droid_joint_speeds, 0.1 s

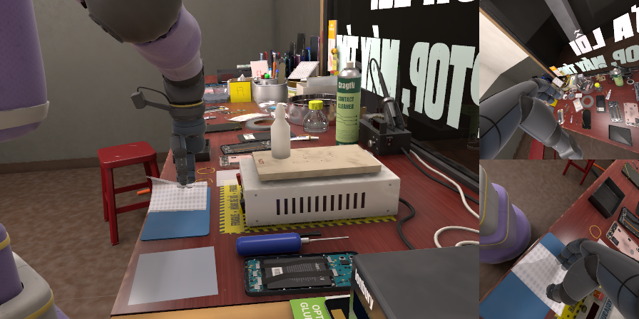R joints 31 44 -64 95 47 -72 1, 342 -277 47, -41 -41 -82, 57 58 -58, 38, tips 16 18 105, 26 71 107, 7 71 107. L joints 104 -4 -52 73 50 -115 59, 500 -28 636, 0 0 -100, -100 0 0, 83, tips 17 11 104, 26 -92 107, 7 -92 107. Torso joints 451. Camera -69 -799 315, 69 64 -34, 66 -75 -6

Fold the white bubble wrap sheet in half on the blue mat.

[-0.22, 0.48, 0.26, 0.62, 0.16, 0.51, 0.03, 0.47, 0.000, 0.000, 0.000, 0.000, 0.000, 0.000, 0.000, 0.000, 0.000, 0.00, 0.00, 0.00, 0.00, 0.00, 0.00, 0.00, 0.00, 0.000, 0.000, 0.000, 0.000, 0.000, 0.000, 0.000, 0.000, 0.000, 0.000]
